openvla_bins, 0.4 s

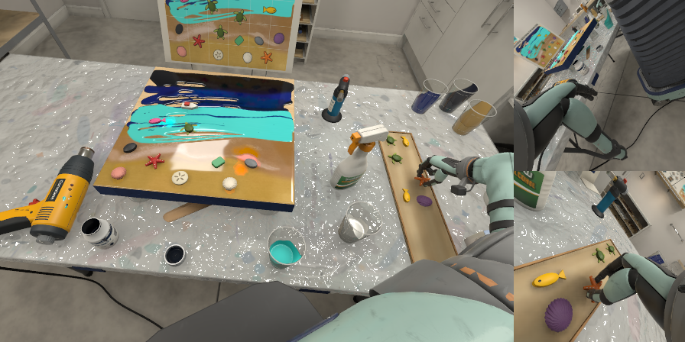R 475 23 707, -4 56 83, -22 -81 54, 8, tips 13 25 105, 13 56 105, 5 37 57. L -587 345 347, 1 60 80, -66 61 -45, 81, tips 13 16 100, 18 -95 101, 3 -95 102. Base. Head -25 50. Camera 609, 5 -56 -83

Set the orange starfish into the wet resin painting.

130 99 93 128 124 123 0 128 128 128 128 128 128 128 128 128 128 128 128 128 128 128 255 128 128 128 128 128 128 128 128 128 128 128 128 128 128
